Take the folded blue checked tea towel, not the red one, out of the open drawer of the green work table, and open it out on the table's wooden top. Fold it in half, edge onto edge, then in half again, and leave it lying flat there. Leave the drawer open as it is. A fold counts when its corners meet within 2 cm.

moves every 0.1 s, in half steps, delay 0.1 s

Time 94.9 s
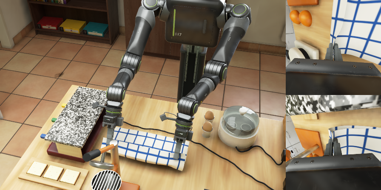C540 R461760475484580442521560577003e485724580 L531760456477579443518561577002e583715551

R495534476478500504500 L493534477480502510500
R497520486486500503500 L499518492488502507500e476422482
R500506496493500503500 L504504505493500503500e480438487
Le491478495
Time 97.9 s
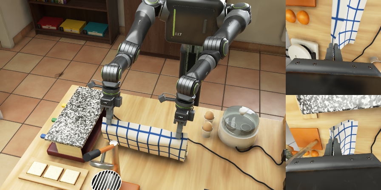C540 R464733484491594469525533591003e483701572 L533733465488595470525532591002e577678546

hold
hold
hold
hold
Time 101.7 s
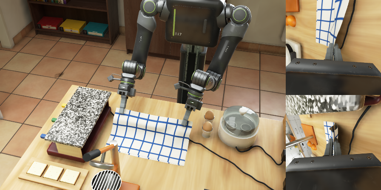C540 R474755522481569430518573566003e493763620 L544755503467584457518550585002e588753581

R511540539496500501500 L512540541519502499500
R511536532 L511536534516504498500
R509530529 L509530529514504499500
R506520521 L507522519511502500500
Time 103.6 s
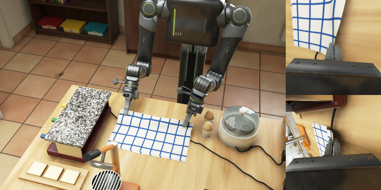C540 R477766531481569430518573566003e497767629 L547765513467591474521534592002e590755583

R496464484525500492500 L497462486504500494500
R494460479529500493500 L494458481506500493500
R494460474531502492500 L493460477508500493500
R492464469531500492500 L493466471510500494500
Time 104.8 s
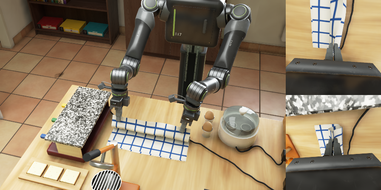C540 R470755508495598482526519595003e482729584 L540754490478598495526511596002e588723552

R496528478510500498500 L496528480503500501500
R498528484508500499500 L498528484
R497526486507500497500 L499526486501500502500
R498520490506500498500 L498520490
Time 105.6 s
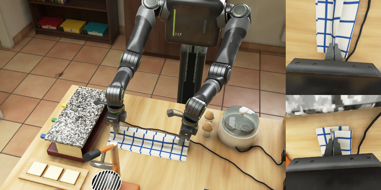C540 R468764500498600493527508596003e484718577 L538764483477597497526509596002e587716549

hold
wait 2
R502496506
R503496507 L503496507
hold
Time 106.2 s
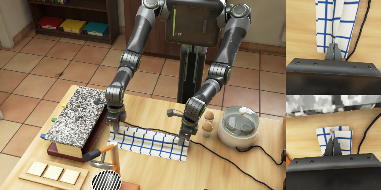C540 R468764500498600492527508596003e484718577 L538764483477597497526509596002e587716549

L505498507
hold
hold
hold
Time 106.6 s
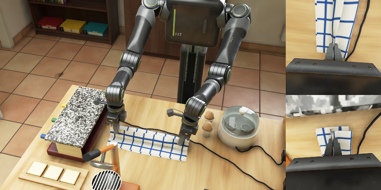C540 R468764501498600493527508596003e484718577 L538764483477597497526509596002e587717549

R502498506500500500515 L502498506500500500515
hold
hold
hold
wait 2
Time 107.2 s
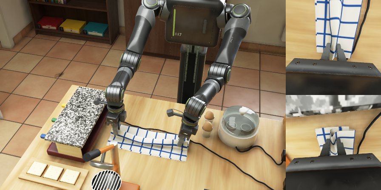C540 R468764501498600493527508596018e484718577 L538764483477597497526509596017e587717549

hold
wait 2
R502496499498500501506 L502496499498500501506
R500494494494500502517 L500496496494500502518
R498494490493500503500 L500494489493498503500
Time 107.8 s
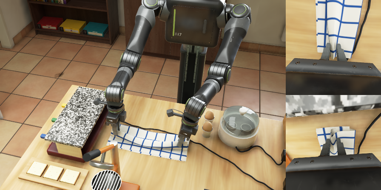C540 R468764500497600491527510596018e484718577 L538764482477597495526511596017e587717549

R497494486491498504526 L499494486490498502526
R497492482489498504500 L497492482486498503500
R496494480486500503500 L494496481484498504500
R494496474483500505500 L494498474483498505500
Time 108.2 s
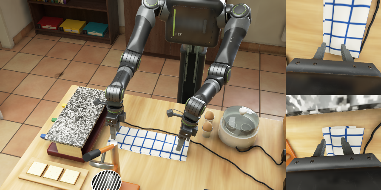C540 R467763495495598483526518595044e484717577 L537763477475596486524520595043e587717549

R493496471481500506500 L493496473479498506500
R493494473481500506500 L493492473479498506500
R496486478483500505500 L495486476483498505500
R497468488488500503500 L499470487491500504500
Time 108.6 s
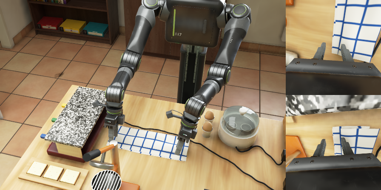C540 R465762488491595470525532592044e484719577 L535762470471592472521534592043e587718550

R500450500 L503452501496500501500
R504436516 L507436517500500500500
R509428529503500501500 L509428529504500499500
R513424538504500500500 L513424538506500498500
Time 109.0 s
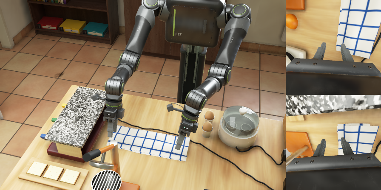C540 R465749490491594468525533591044e482719578 L535749473471592472521535591043e588718549

R514424540504500499500 L512426541506502498500
R512438536504500499500 L510440537506502500500
R508456527504500499500 L508456527506500500500
R505476513 L506476515
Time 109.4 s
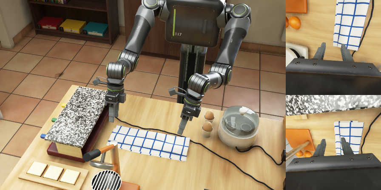C540 R467737497491595470525532592044e481718578 L537737479472593475522532592043e588718549

hold
R501498504
hold
hold
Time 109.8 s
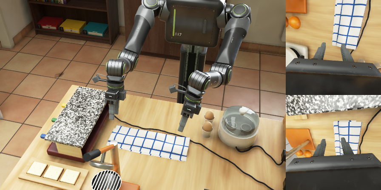C540 R467735497492595470525531592044e480718578 L537735480472593476522530593043e588717549

hold
R503502503 L501502504
R503512503e503508497 L501512502e499506496
R503526503e502522495 L501528502e499522496
R501540502e502534495 L503540503e499534498
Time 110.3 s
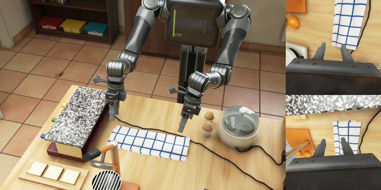C540 R468739498492595471525531592044e480721578 L537739480472593476522530593043e588720549

R501548502e504540499 L503548503e500540500
R503548503e504540499 L503548503e500540500
R503540503e503536497 L501540504e499534498
R501538504e503534497 L501538504e499534498
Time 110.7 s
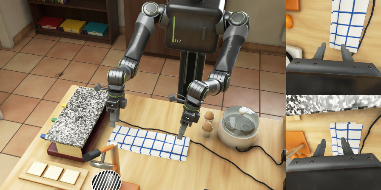C540 R468749497492595471525531592044e481731579 L537749480472593476522530593043e588730549

R501536502e500532496 L501538504e499532496
R501538502e502532495 L503540503e499534496
R501536502e502534495 L503538501e499532496
R501540504e503536497 L503540501e499534496
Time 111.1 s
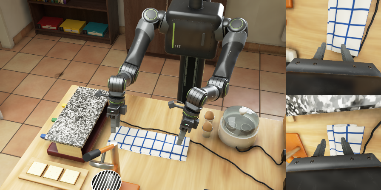C540 R467758497492595471525531592044e481740578 L537758480472593476522530593043e588739549

R503536503e502534495 L501536504e499534496
R503526503e501528493 L501526504e498528494
hold
hold
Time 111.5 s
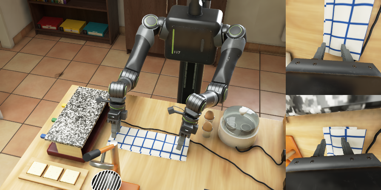C540 R467764497492595471525531592044e480747578 L537764480472593476522530593043e588746549

hold
R501502504
hold
R503500501500500500503 L503502501500500500503
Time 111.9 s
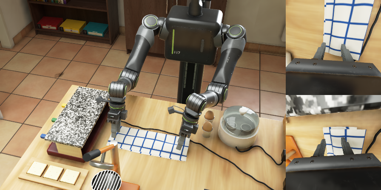C540 R467764497492595471525531592044e480746578 L537764480472593476522530593043e588746549

R503502503506500498500 L503502503506502500500
R502504506514500497507 L503504503513502501507
R502508506519500494500 L501506504520504503500
R503510503523500493506 L503510503523504504511
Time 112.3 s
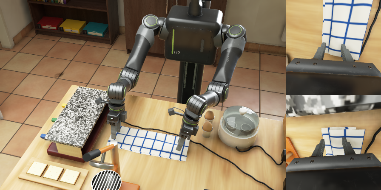C540 R468766498494598479526521594051e481742576 L537765480471595486524522595050e589741546

R502510506526500494500 L503508503526504505500
R503508507526500494503 L503506503526504505503
R505506507521500494500 L504504505520504503500
R505502507513500495500 L503502507516502502500
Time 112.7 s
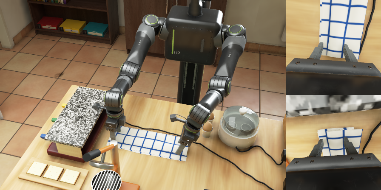C540 R468768498499600498526502596058e484725570 L537767479468595504526505596057e588727542

R504500509507500497500 L506500509512500502500e481394497
Le487430499
L508498514
hold
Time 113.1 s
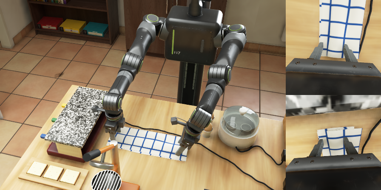C540 R468768497501600502526498596058e486714568 L537767479467594509526500596057e585713542

hold
hold
R503500514 L505500513
R506504519503500501500 L505504517e506534498
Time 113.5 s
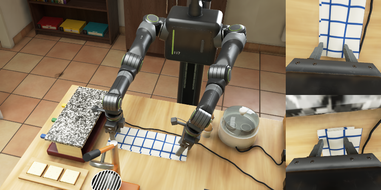C540 R468769497501600502526498596058e486714568 L537768479468594509526500596057e585713542

R505508524504500500500e497528503 L508508520503502501500e514560499
R506506519e496530506 L509510518e511540500
Re496510501 L507504512e503508501
Le499490503
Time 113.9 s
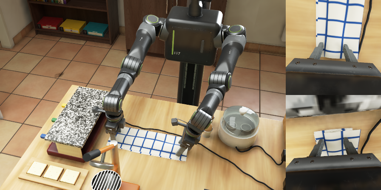C540 R468770498501600504526496596058e485719569 L537769480467594510527499596057e587722542

hold
R505498513
hold
hold
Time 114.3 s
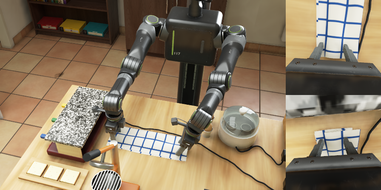C540 R468770499501600504526496596058e485720569 L537769480467594511527499596057e587721542

hold
hold
R504500511 L506500510
R504504509 L506504510
R504506509 L504506511
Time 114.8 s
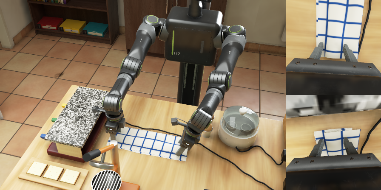C540 R468771499501600504526496596058e486720569 L538770480467594511527499596057e587722542

R504504511 L504506511
R503506512 L504506511
R503506512 L504506511
R503508512 L504508511
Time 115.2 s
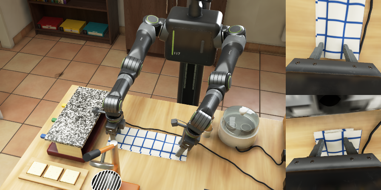C540 R468772499501600503526497596058e486720569 L538771481467594510527499596057e587722542

R504498511 L504498509
hold
hold
hold
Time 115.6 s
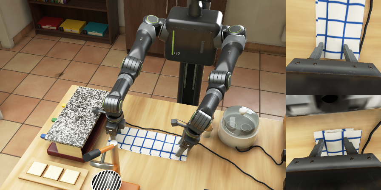C540 R468772499501600504526496596058e486720569 L537771481467594511527498596057e587721542

hold
hold
R503500512
R503500512500500500493 L506500509498500501495
R501500508498502501500
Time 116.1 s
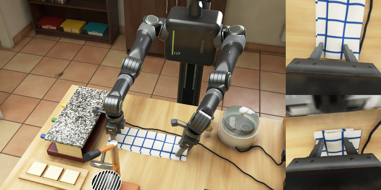C540 R468772499501600504526496596058e486721569 L537771481467594510527499596057e587722542

R502500506496502501490 L504500505498498501489
R502500506 L503500503496498501500
R501498504498500501490 L501500504496500501493
R501498502496500501492 L501500504496500501500
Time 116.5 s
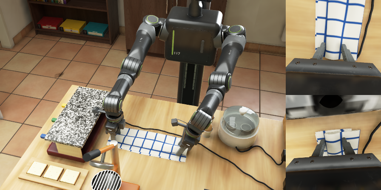C540 R468772498500600502527498596048e486720569 L537771480467594509527501596040e587723542

R501500504496500501490 L503500503496500500495
R501500504496500501490 L503500503
R501498504 L501500504496500501493
R501500504496500501490 L501500504496500501500
